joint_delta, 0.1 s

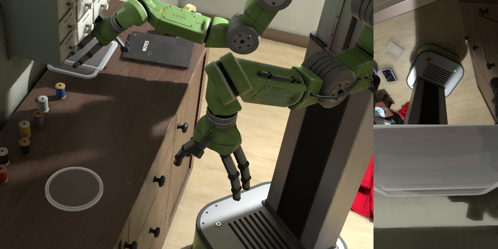R joints 39 -8 17 91 158 63 79, 476 -541 36, 51 -50 -70, 70 71 0, 126, tips 18 -87 138, 18 86 139, -18 80 143, -18 -82 142. L joints 6 -13 96 35 107 163 -143, 499 238 232, 0 0 -100, 43 -91 0, 126, tips 18 74 147, 18 -74 147, -18 -74 147, -18 74 147. Torso joints 736. Camera 1052 946 1170, -41 -62 -67, -87 49 9

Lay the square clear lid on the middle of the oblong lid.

R501526490469505482506499t500503502i500495503m500499500r500501500 L500499501500500500500500i500500500m500500500
